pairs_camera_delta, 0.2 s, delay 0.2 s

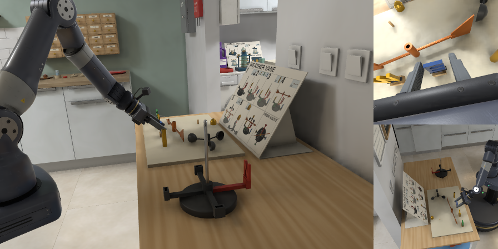R -97 9 1145, 76 56 33, 19 29 -94, 50. Base. Camera 399, -5 -95 -30

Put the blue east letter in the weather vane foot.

position x=+0 y=+0 z=+0 rotation rx=+0.0 ry=+0.1 rz=-0.4 grip=-49
